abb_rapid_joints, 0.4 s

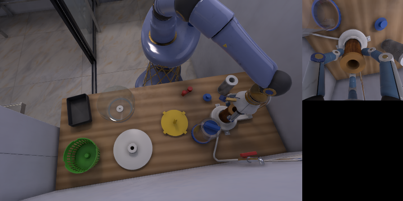R joints -21 48 42 76 -32 68 -90, 452 391 125, 0 0 -100, -91 42 0, 51, tips 0 -33 146, 29 17 146, -30 17 146. Torso joints 505. Base. Camera 734 111 772, -36 -11 -93, -23 97 -3
MoveAbsJ [-20.7,47.9,41.5,76.2,-32.3,67.6,-90.5], vmax, fine, tool0;
g_MoveTo 51.3;
Set_thumb [0.0,-32.9,146.2];
Set_index [29.4,16.7,146.1];
Set_middle [-29.7,17.0,146.3];
Set_torso [504.9];
Set_base [0.0,0.0,0.0];

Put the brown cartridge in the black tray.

MoveAbsJ [-20.2,45.5,42.4,74.8,-30.7,70.9,-90.9], vmax, fine, tool0;
g_MoveTo 34.1;
Set_thumb [0.0,-12.5,137.7];
Set_index [2.5,1.7,132.7];
Set_middle [-2.2,1.5,132.8];
Set_base [0.1,0.0,0.0];
